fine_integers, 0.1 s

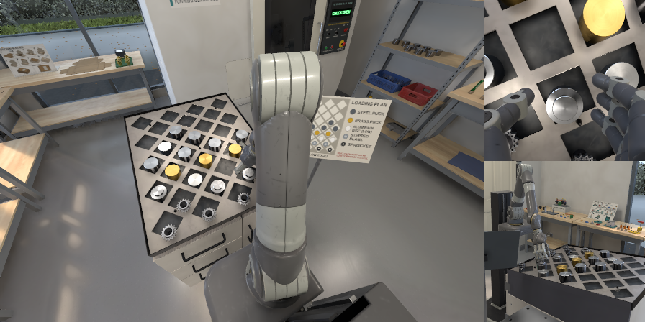R 539 -172 99, 39 5 -92, 31 -95 9, 93, tips 0 -57 176, 30 48 178, 0 59 179, -30 55 179. Base. Head -27 48. Camera 9 121 798, 60 -31 -74, -45 -89 0
53911,-17219,9929,30146,5147,6212,9266,0,-5666,17611,3034,4759,17807,0,5929,17885,-3034,5462,17860,0,0,0,-4721,8336

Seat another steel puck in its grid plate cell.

58215,-15153,10913,30303,4872,6007,9639,0,-6070,17590,3034,5804,17762,0,5829,17885,-3034,5938,17840,11,3,1,-4714,8331
